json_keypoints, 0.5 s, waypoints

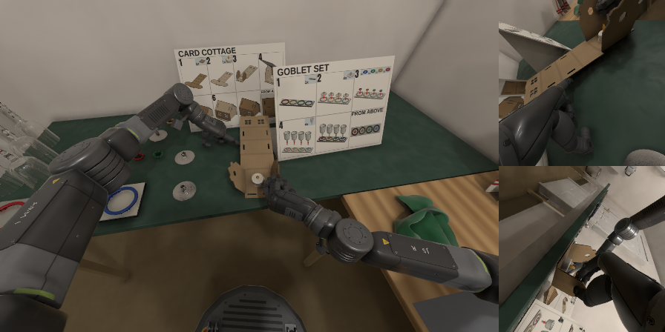R 455 -53 66, 98 17 -10, -17 99 -1, 2, tips 16 34 124, 25 52 124, 7 51 123, -10 43 56, -22 42 51. L 647 159 -1, 0 4 -100, -1 100 4, 61, tips 16 -18 107, 26 -143 97, 6 -43 74, -10 -40 66, -22 -39 60. Base. Head 3 40. Camera 163 4 473, 64 4 -77, 5 -100 -1
{"right": {"points": [337.5, -72.7, 77.9, 457.1, -63.5, 66.4, 453.4, -42.0, 66.2], "thumb": [16.2, 34.4, 123.8], "index": [24.9, 51.6, 124.5], "middle": [7.3, 50.9, 123.3], "ring": [-9.9, 43.0, 56.3], "little": [-21.7, 41.5, 51.3]}, "left": {"points": [646.9, 153.7, 119.2, 646.1, 199.0, 1.0, 647.2, 118.3, -2.4], "thumb": [15.8, -17.5, 106.7], "index": [26.4, -143.2, 96.7], "middle": [6.2, -43.4, 74.1], "ring": [-9.9, -40.4, 65.9], "little": [-21.6, -39.3, 59.9]}, "base": [0.0, 0.0, 0.000], "head": [0.053, 0.699]}

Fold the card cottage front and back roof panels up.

{"right": {"points": [337.5, -72.7, 77.9, 460.8, -84.8, 66.6, 449.8, -20.7, 65.9], "thumb": [15.1, 12.0, 124.3], "index": [24.8, 77.6, 125.3], "middle": [7.0, 77.2, 125.2], "ring": [-9.9, 40.3, 61.5], "little": [-21.7, 39.9, 55.9]}, "left": {"points": [646.9, 153.7, 119.2, 646.1, 199.0, 1.0, 647.1, 118.2, -2.3], "thumb": [15.7, -17.1, 106.5], "index": [26.9, -144.1, 95.8], "middle": [6.2, -43.4, 74.2], "ring": [-10.0, -40.4, 66.0], "little": [-21.4, -39.3, 59.9]}, "base": [-0.1, 0.2, 0.000]}
